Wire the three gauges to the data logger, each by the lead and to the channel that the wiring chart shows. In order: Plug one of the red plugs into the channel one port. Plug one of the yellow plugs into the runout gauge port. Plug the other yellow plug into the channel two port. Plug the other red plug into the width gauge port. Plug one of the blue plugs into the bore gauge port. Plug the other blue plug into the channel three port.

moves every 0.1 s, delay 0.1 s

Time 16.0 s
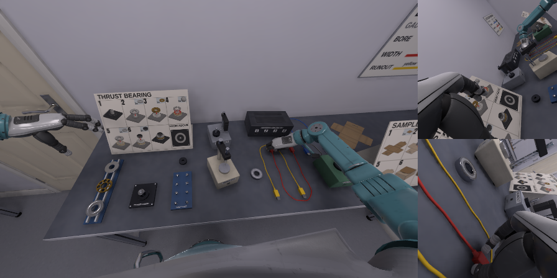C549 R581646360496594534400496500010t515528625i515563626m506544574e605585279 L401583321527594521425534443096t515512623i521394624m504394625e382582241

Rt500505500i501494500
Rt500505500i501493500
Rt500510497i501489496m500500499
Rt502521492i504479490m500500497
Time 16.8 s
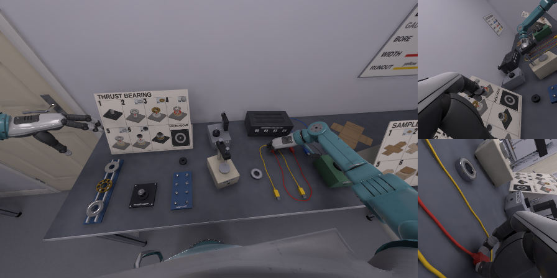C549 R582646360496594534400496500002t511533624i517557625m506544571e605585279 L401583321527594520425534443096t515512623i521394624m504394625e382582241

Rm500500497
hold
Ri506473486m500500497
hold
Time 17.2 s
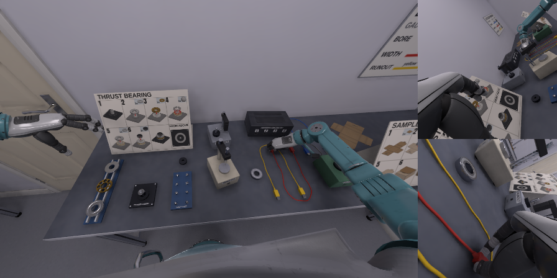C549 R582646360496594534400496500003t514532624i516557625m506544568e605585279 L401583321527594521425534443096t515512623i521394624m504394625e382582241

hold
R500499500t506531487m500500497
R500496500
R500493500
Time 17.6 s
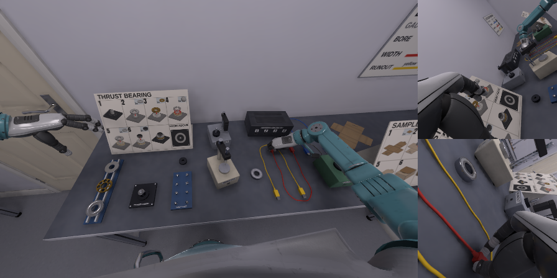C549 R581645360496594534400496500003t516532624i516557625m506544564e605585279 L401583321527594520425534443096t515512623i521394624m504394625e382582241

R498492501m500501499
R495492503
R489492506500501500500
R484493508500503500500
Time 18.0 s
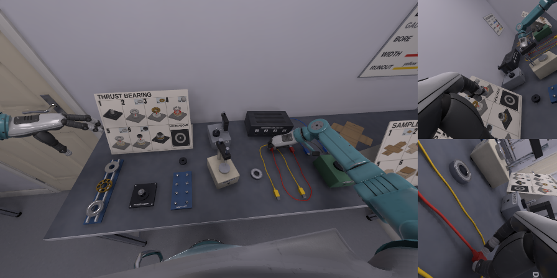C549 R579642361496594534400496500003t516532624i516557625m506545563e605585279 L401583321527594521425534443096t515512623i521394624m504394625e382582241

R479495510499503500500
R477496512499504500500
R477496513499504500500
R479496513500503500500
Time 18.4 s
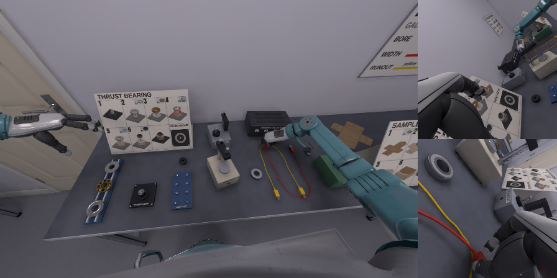C549 R570640366498595533400496506003t516532624i516557625m506545563e602585283 L401583321527594520425534443096t515512623i521394624m504394625e382582241

R483498513500502500500
R488499515
R494500516500501500500
R497500515
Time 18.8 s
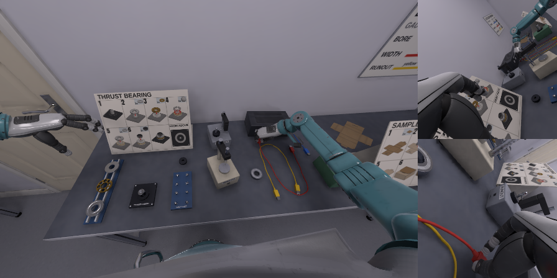C549 R565640372499595532400496508003t516532624i516557625m506545563e596585288 L401583321527594520425534443096t515512623i521394624m504394625e382582241

R499500510
hold
hold
hold
hold
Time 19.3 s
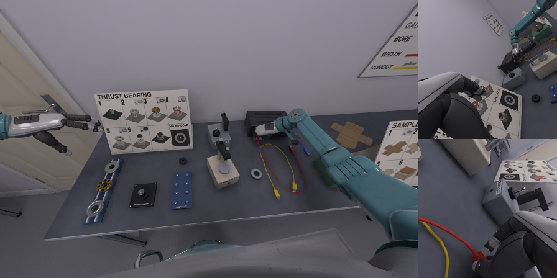C549 R565640375499595533400496508003t516532624i516557625m506545563e594584291 L401583321527594521425534443096t515512623i521394624m504394625e382582241

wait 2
R500500502500497499500
R500501504501494498500
R499501505501492498500
R499501505501492498500
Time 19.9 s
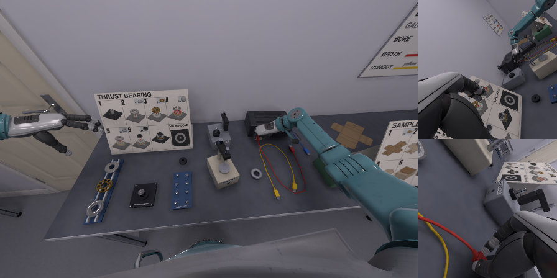C549 R565640376499594533400498503003t516532624i516557625m506545563e592582294 L401583321527594520425534443096t515512623i521394624m504394625e382582241

hold
hold
hold
hold
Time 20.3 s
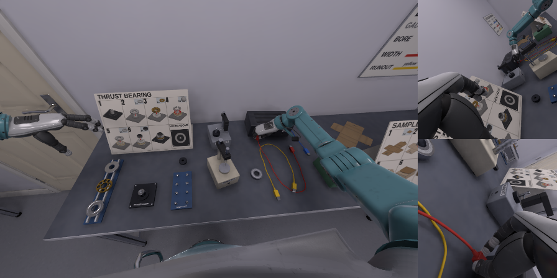C549 R564640377498594534400499497003t516532624i516557625m506545563e590581296 L401583321527594520425534443096t515512623i521394624m504394625e382582241

R500500502
R500499503
R500499503
R500500503
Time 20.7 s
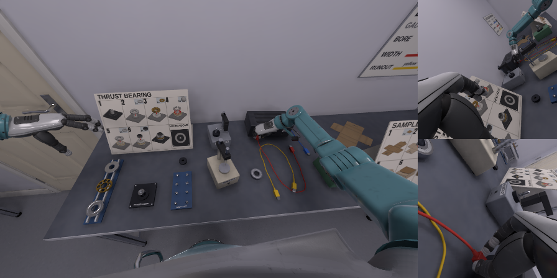C549 R564640377498594534400499497003t516532624i516557625m506545563e589581296 L401583321527594521425534443096t515512623i521394624m504394625e382582241

R499500504
R500500505
R500500506t502530487i505473487
R500500506
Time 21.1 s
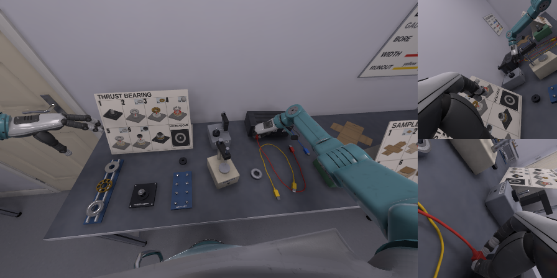C549 R564640379498594534400499497003t518532624i516557625m506545563e588580298 L401583321527594521425534443096t515512623i521394624m504394625e382582241

R500500506
R501500505
R501500505
hold
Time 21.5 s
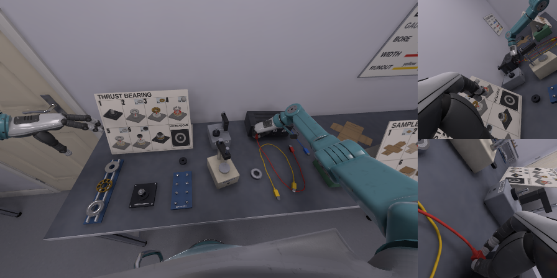C549 R564640380498594533400499497003t519533624i517557626m506545563e586578300 L401583321527594521425534443096t515512623i521394624m504394625e382582241

R500500504
hold
hold
Rt499529487i505472486
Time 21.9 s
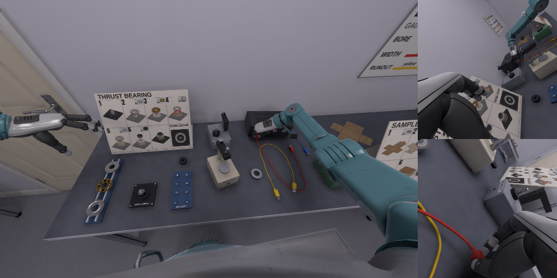C549 R564640380498594533400499497003t519533624i517557626m506545563e586578300 L401583321527594521425534443096t515512623i521394624m504394625e382582241

hold
hold
hold
hold
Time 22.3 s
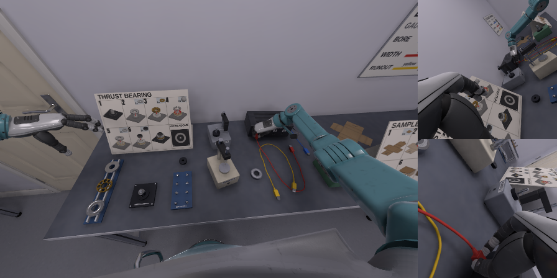C549 R564640380498594533400499497003t518533624i516557626m506545563e586578300 L401582321527594521425534443096t515512623i521394624m504394625e382582241

hold
hold
hold
hold
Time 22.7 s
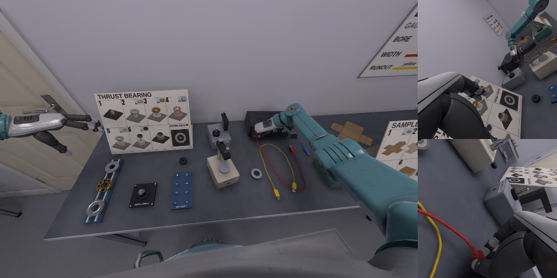C549 R564640380498594533400499497003t518533624i516557626m506545563e586578300 L401583321527594521425534443096t515512623i521394624m504394625e382582241

Rt498529488i506471486
hold
R501500505501499500500
R502500506
R502500506501499500500
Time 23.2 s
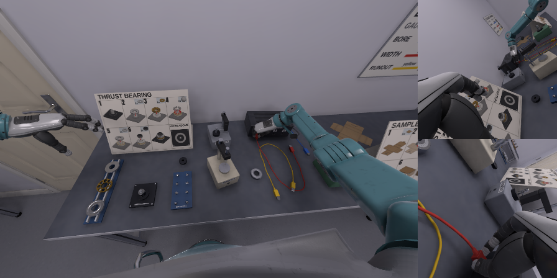C549 R564640380497594533400499496003t518533624i516558626m506545563e585578301 L401582321527594521425534443096t515512623i521394624m504394625e382582242

R501500506500499500500
R500500505500499500500
R500500505501499500500
R500500505501499500500
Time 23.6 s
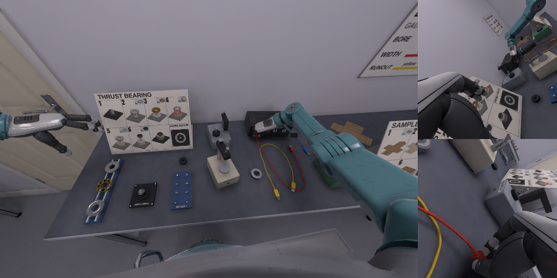C549 R565640381497594533400499494003t517533624i516557626m506545563e583575304 L401582321527594521425534443096t515512623i521394624m504394625e382582242

hold
hold
hold
R500500503
R500500501
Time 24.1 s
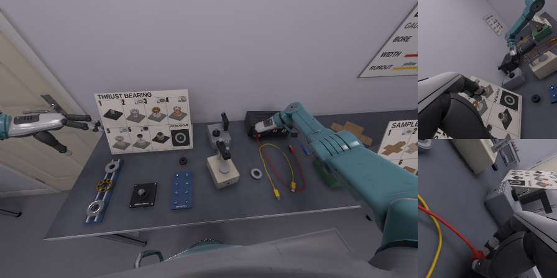C549 R565640381496594533400499493003t517533624i516557626m506545563e582574304 L401582321527594521425534443096t515512623i521394624m504394625e382582242

R500500499t498529488i506471485
R500500498
hold
hold
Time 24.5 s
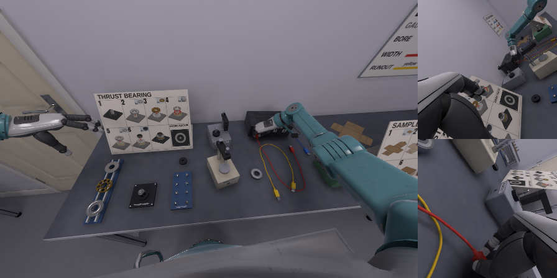C549 R565640380497594533400499493003t516533624i516557626m506545563e585577301 L401583321527594520425534443096t515512623i521394624m504394625e382582241

hold
Rt500515495i503484494
Rt501500500i500499500
Rt500499500i500501500
Rt500499500i500502500
Rt500499499i500502499
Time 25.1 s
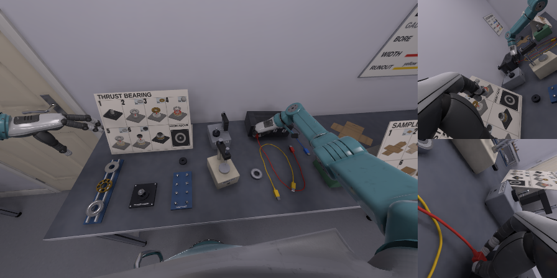C549 R565640380496594534400499493006t516531625i516559626m506545563e585577301 L401583321527594521425534443096t515512623i521394624m504394625e382582241

Rt500498500i500502500
Rt499492499i499509499m500498503
Rt499488500i499513500m500497505
Rt500492500m500499507
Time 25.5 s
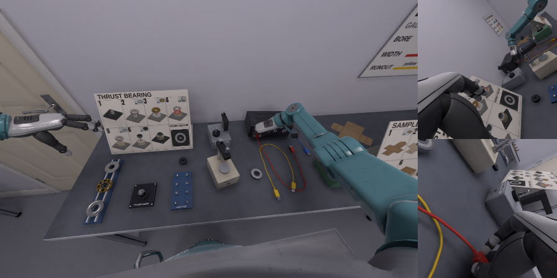C549 R565640380497594533400499493013t515526624i515565625m507544564e585577301 L401583321527594521425534443096t515512623i521394624m504394625e382582241

Ri500506500m500500505
Rm500501506
hold
hold
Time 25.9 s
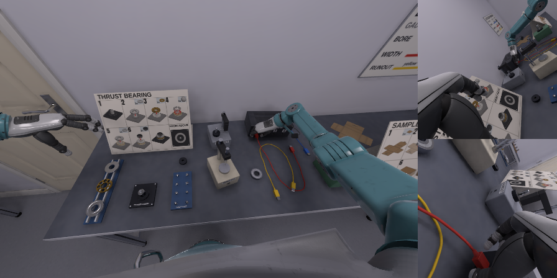C549 R565640380497594533400499493023t515520624i515573625m507543572e585577301 L401583321527594521425534443096t515512623i521394624m504394625e382582241

hold
Rm500500501
Re505499499
hold
Re506495500
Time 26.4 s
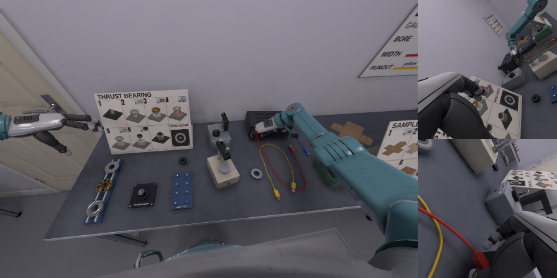C549 R565640380497594534400499493023t515520624i515573625m507543574e586576301 L401582321527594520425534443096t515512623i521394624m504394625e382582241

hold
R501497498e510494498
R501487495
R501479491
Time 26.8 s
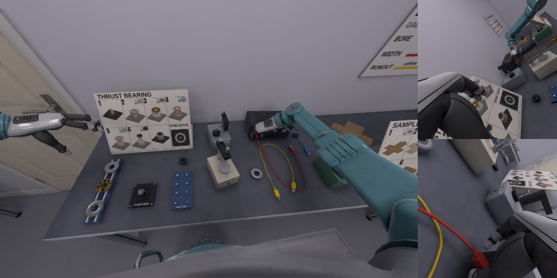C549 R565639380497594533400499493023t515520624i515573625m507543574e591574300 L401582321527594521425534443096t515512623i521394624m504394625e382582241

R500477488500501500500
R500480488500505500500
R500483488499512501500
R500486488499517502500
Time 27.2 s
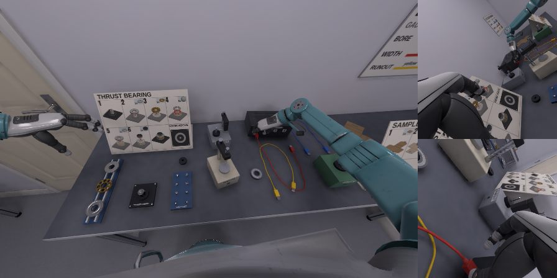C549 R565630375499594534400499499023t515520624i515573625m507543574e602574292 L401582321527594521425534443096t515512623i521394624m504394625e382582241

R501489487499519502500
R501491486499519502500
R500493485499519502500
R499493485499519502500
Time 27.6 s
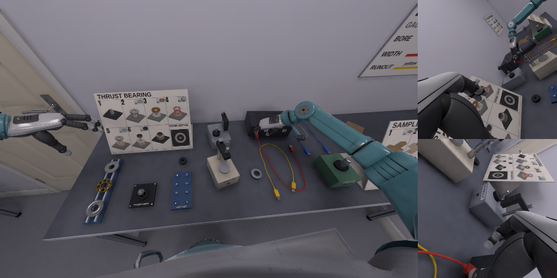C549 R566626370505595532403498522023t515520624i515573625m507543574e610573285 L401582321527594521425534443096t515512623i521394624m504394625e382582241

R499492486499519502500
R500492486499519502500
R500493486499520502500
R501493486499520501500
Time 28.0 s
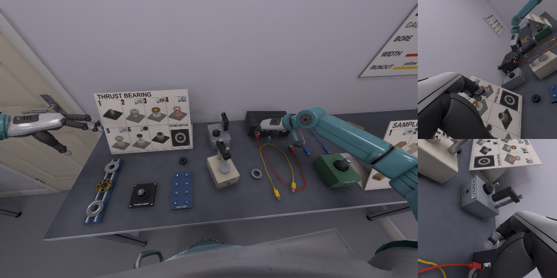C549 R566622363512595528414496551023t515520624i515573625m507543574e618569277 L401582321527594521425534443096t515512623i521394624m504394625e382582241

R501493486499519501500
R501493486499519502500
R501494485499520502500
R501496484499520501500
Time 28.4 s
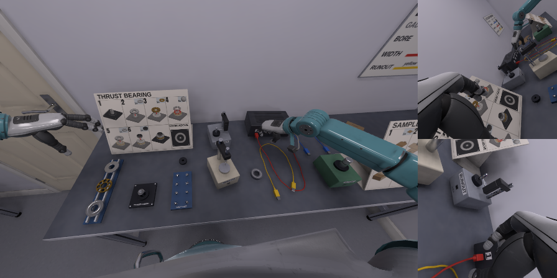C549 R566619358517596524429495570023t515520624i515573625m507543574e620569274 L401582321527594521425534443096t515512623i521394624m504394625e382582241

R500497484499519501500
R500498485499519501500
R500499485500520501500
R500501484500520500500
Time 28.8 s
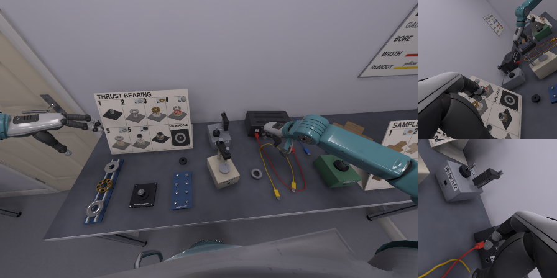C549 R567618351521596517452495587023t515520624i515573625m507543574e621570271 L401582321527594521425534443096t515512623i521394624m504394625e382582241

R500501484500519500500e495508499
R500501484500519501500
R501501484499519501500
R501501484499519500500
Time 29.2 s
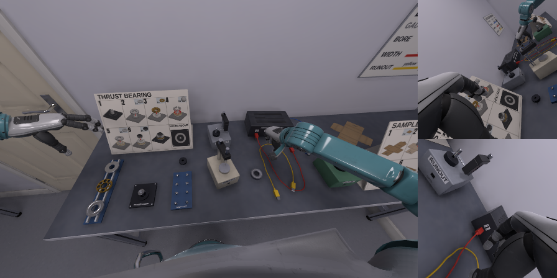C549 R567619344524596511478494597023t515520624i515573625m507543574e619575270 L401583321527594521425534443096t515512623i521394624m504394625e382582241

R501500485500519500500
R500501485500519500500e490512504
R501501484499520500500
R502500484499520500500
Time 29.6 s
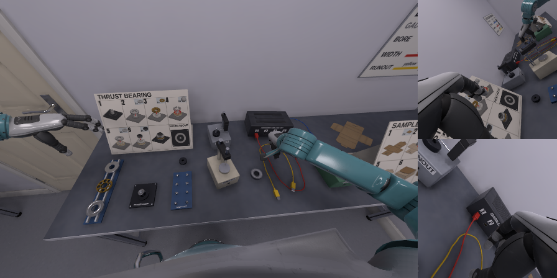C549 R568619336525597503509494599023t515520624i515573625m507543574e614581271 L401583321527594520425534443096t515512623i521394624m504394625e382582241

R501500485500519501500
R501501485500519501500e488511504
R501501485500519500500e490507507
R498501487500517500500e499486521
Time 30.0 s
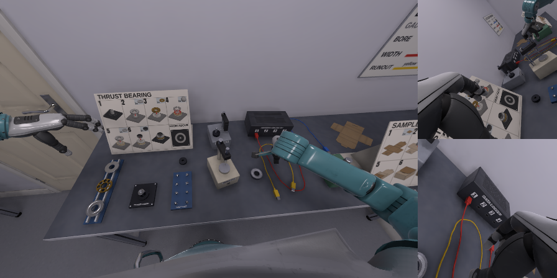C549 R568619329523597496537495593023t515520624i515573625m507543574e610585273 L401583321527594521425534443096t515512623i521394624m504394625e382582241

R498502490500515500500e509461533
R503502491499513500500e510452535
R505502491499513500500e506457529
R503503489499515501500e499462527
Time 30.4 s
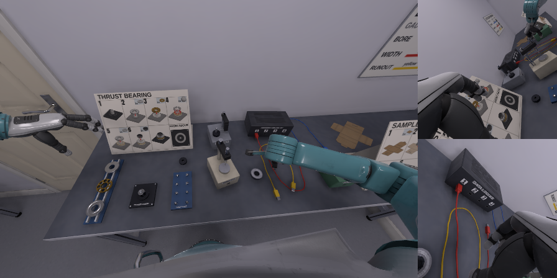C549 R568620324522597491555495583023t515520624i515573625m507543574e612569285 L401582321527594520425534443096t515512623i521394624m504394625e382582241

R502503487500518501500e494465526
R502504486500520501500e491472522
R502503487500520500500e490479518
R502503487500520500500e491485514
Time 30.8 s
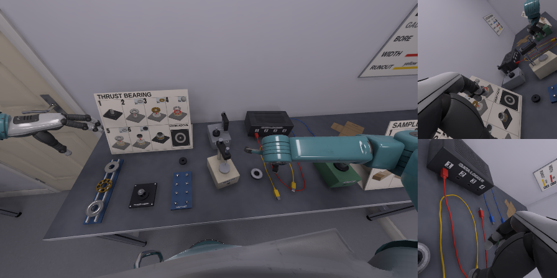C549 R569621319518597487575495566023t515520624i515573625m507543574e609557295 L401582321527594521425534443096t515512623i521394624m504394625e382582241

R501504487500519501500e492490511
R501505486500519501500e494494508
R501504486500519500500
R502504487500520500500e497500502
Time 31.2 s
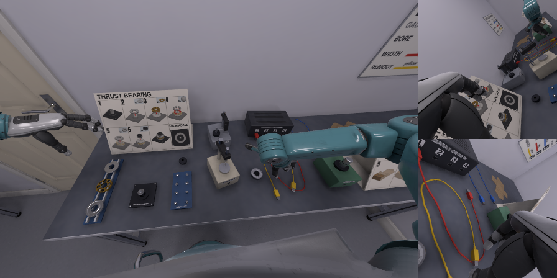C549 R569622314514598483589495546023t515520624i515573625m507543574e607554298 L401582321527594520425534443096t515512623i521394624m504394625e382582241

R502505487500520501500
R502504486500519501500e499495502
R502504487500518500500e498492504
R501502492500511500500
